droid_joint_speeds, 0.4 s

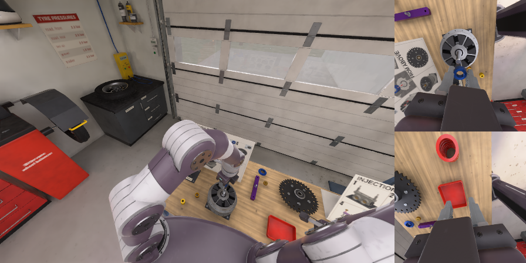R joints 60 14 32 121 0 13 47, 197 -421 180, 0 1 -100, -96 29 0, 40. L joints -41 15 29 99 -1 38 -84, 336 -53 248, 0 1 -100, -81 59 1, 31. Torso joints 780. Base. Camera 22 14 880, 71 15 -69, 21 -98 0

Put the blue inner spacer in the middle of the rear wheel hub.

[0.00, 0.00, 0.00, 0.00, 0.00, 0.00, 0.00, 0.57, -0.04, 0.13, 0.04, -0.08, 0.00, -0.09, 0.04, 0.81, 0.000, 0.000, 0.000, 0.000]
